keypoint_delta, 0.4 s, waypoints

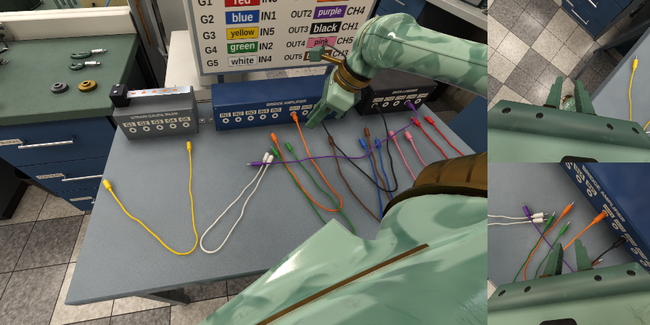R 174 361 405, -31 94 11, 32 -1 95, 23. L -480 319 64, -20 94 27, 82 0 57, 23. Base. Head -35 53. Camera 472, 0 80 60, 100 0 0

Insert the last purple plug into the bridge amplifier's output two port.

R385528454512501469481502473 L500500500501501500501501500 B500500500
